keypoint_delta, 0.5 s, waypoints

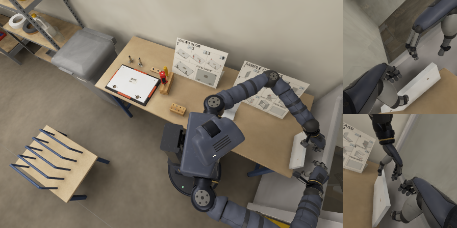R 656 1105 117, 17 91 37, 74 -37 56, 57, tips 15 11 124, 21 83 125, 4 83 125, -13 83 122, -28 86 109. L 692 1111 239, 0 100 0, -86 0 52, 49, tips 15 -15 124, 21 -79 125, 4 -79 126, -13 -80 122, -28 -81 109. Base. Camera 1282, -10 91 40, 99 11 0

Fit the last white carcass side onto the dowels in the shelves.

R500500500504499502497502497t500500500i500500500m500500500r500500500l500500500 L500586500497500504504500498t500500500i500500500m500500500r500500500l500500500 B500500500
